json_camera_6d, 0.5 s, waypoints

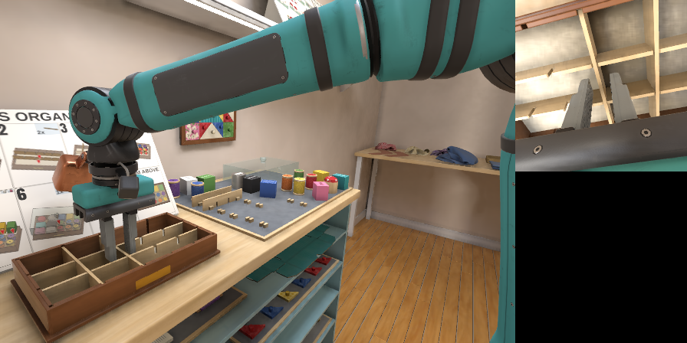R -235 133 466, -4 97 23, -62 15 -77, 22. Camera 1136, 4 -97 -22
{"arm": {"position": [-0.235, 0.133, 0.466], "rotation": [0.787, 0.172, -0.592, -0.615, 0.153, -0.773], "gripper": 0.022}}

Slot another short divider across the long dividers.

{"arm": {"position": [-0.214, 0.066, 0.497], "rotation": [0.634, 0.201, -0.747, -0.772, 0.112, -0.625], "gripper": 0.025}}
